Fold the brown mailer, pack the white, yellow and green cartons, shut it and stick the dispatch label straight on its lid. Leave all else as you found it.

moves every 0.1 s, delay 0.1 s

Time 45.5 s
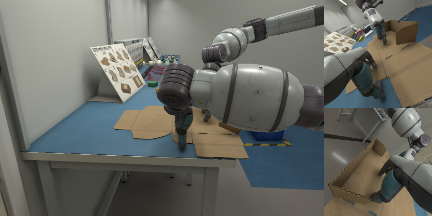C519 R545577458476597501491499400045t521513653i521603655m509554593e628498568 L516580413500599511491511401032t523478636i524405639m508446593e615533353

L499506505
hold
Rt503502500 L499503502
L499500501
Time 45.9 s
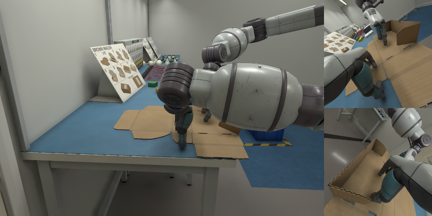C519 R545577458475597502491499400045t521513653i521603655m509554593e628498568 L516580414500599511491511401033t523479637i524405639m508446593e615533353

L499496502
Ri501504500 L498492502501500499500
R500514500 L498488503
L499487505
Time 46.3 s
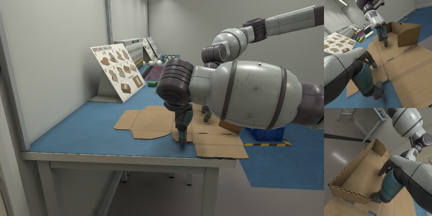C519 R545577458476597502491499400046t521513653i522603655m509554593e628498568 L516577415501599512491512401035t524481638i524405639m508446593e614532353

L499486507t500497500
Rt503503501 L499485510t501497499
Ri501505500 L499484514t501496498
L500485518t500495498
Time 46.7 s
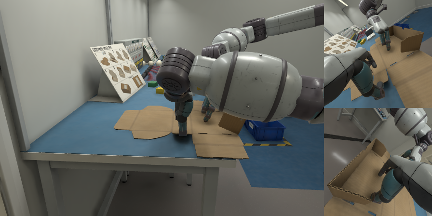C519 R545577458476597502491500400046t521512653i521602655m509554593e628497568 L516570417501599512492512401036t524481639i524405639m508446593e614531353

L501487523t500495498e495496505
L501492525t500495498
L500497517
Ri501505500 L499503508
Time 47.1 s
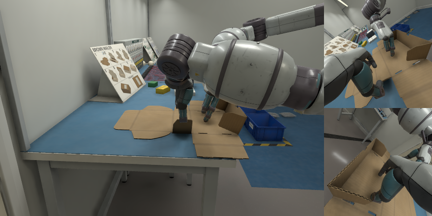C519 R545577458476597502491500400045t521513654i521603654m509554593e627497568 L517564425501599511491511401031t524477636i524405639m508446593e612529355

hold
Rt504502499 Lt500500501
Rt504502500 Lt500501501
Lt500503503i500499502
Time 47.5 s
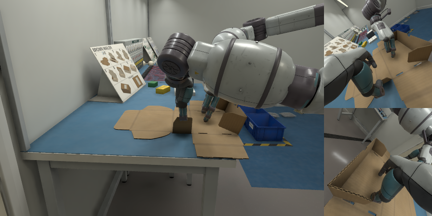C519 R545577459476597502491500400046t521513653i521603654m509554593e628497568 L517564425501599512491512401031t524477636i524405639m508446593e612529355

Lt501508509i499491509
Lt501517515i498479514
Ri501504501 Lt493523515i498472511
Lt497523507i499479504
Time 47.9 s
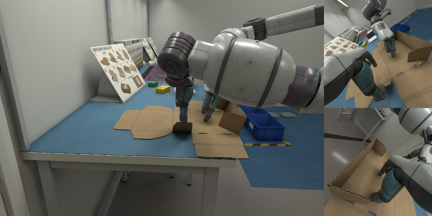C519 R545577458476597502491500400046t521513653i521603654m509554593e628497568 L517564425501599511491511401066t524500651i521381654m508446593e612529355

Lt495513501
Lt502507499i501497499
Lt501503499
hold
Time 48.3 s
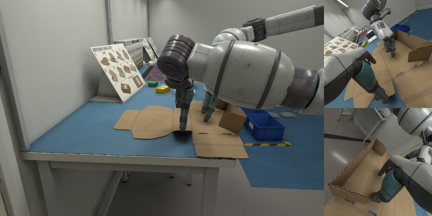C519 R545577459476597502491500400045t521513653i521603655m509554593e628498568 L517565426501599512491512401084t521513652i522371653m508446593e612530355

Li500499500
hold
hold
Ri501505500
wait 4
Rt504502500 L499505493t500495502i499501501
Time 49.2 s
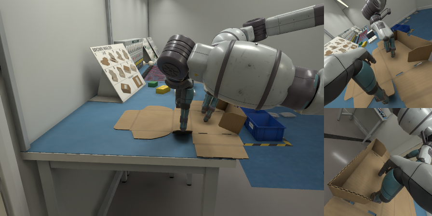C519 R545577459476597502491500400045t521513653i521603655m509554593e628497568 L517565426501599512491512401086t521514652i522370653m508446593e612530355

L499508487t500494502i499505502
L499513487t500491501
L499514494502500500500t500493500i500506501
L500505504507500499500t500496500i500506501
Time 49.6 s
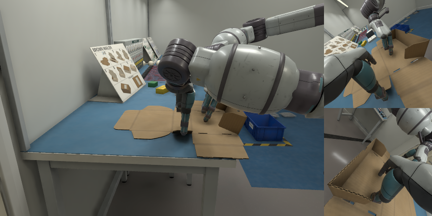C519 R545577458476597502491499400046t521513653i521603655m509554593e628498568 L518568422501599513491513401073t521504653i521377654m508446593e614531353

Ri501505500 L500493512511500499500t500501500i500507500
Rt504502501 L499488517510500499500t500501500i500508500
L500492518506500499500i500509499
L500495517i500509500
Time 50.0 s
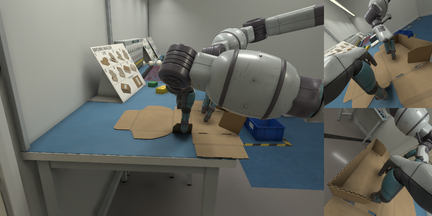C519 R545577458476597502491500400046t521513653i522603655m509554593e628497568 L518564428502597525492525404069t521506653i521388655m508446593e614533356

L500499516t500495501i500500501
L499502516t500486502i501506501m500500497
L499505517t500482502i501511501m500501496
L500509518t501477501i502520499m500500496
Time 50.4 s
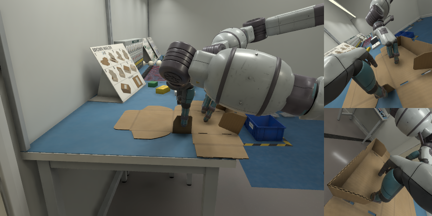C519 R545577458476597502491500400046t521513653i522603655m509554593e627497568 L519564434502597525492526404054t521495655i522397656m508446590e613534359

L500515519t500482500m500500496
L500524519t501487499i501515497m500500496
L500528518t500488497m500500496
L499522511t500486497i500510498m500500496
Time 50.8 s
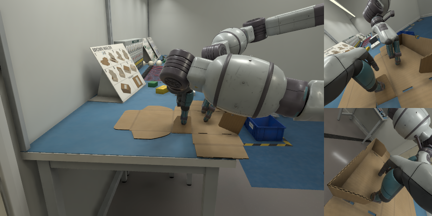C519 R545577458476597502491500400046t521513653i522603655m509554593e627497568 L520572442503597525491526404025t522476654i524417653m508446585e614537364

Rt504502500 L498510504t499499499i498492501m500500504
Ri500505500 Li498490502
Lt499506501
Lt499506501m500500503
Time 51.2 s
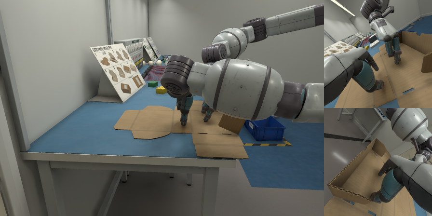C519 R545577459476597502491500400046t521513653i521603654m509554593e628497568 L520573443502597525492525404024t522472652i522409655m508446589e614537365

Lt499506501m500500503
Rt504501500 Lt499506501
Lt499506501m500499502
Lt499507501
hold
